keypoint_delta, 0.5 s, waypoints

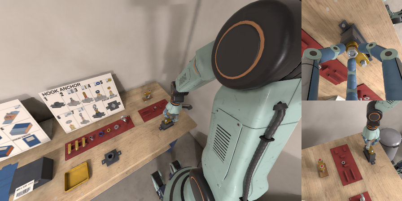R 137 576 363, 0 100 0, -61 0 -79, 28, tips 0 -22 146, 19 11 147, -19 11 147. Base. Camera 675, 0 75 66, 100 0 0

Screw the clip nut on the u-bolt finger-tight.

R500500499493500491507500509t500505500i495497500m505497500 B500500500
